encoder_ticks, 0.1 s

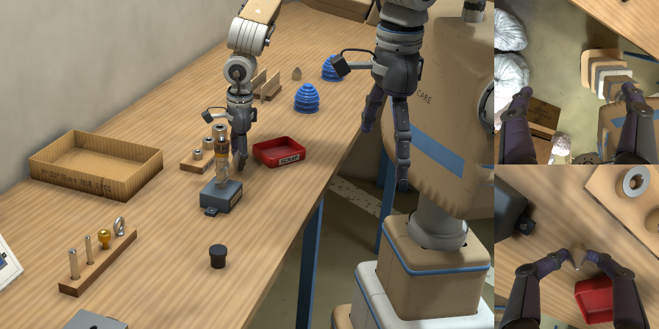R joints 109 26 -125 99 -61 12 -114, 407 -242 32, 0 0 -100, 9 -100 0, 23, tips 0 -19 146, 0 20 146. L joints -11 146 51 114 -82 59 -119, 279 300 345, 0 0 -100, 0 -100 0, 126, tips 0 75 146, 0 -74 147. Torso joints 497. Base. Camera 595 1052 753, -14 -86 -49, -99 15 3
3288,2339,621,3171,1359,2181,752,23,0,-19,146,0,20,146,1928,3712,2623,3344,1110,2724,695,126,0,75,146,0,-74,147,497,0,0,2048

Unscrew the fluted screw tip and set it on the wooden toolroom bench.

3260,2343,628,3161,1361,2161,747,8,0,3,136,0,-11,132,1929,3713,2623,3343,1109,2725,693,126,0,75,146,0,-74,147,497,0,0,2048
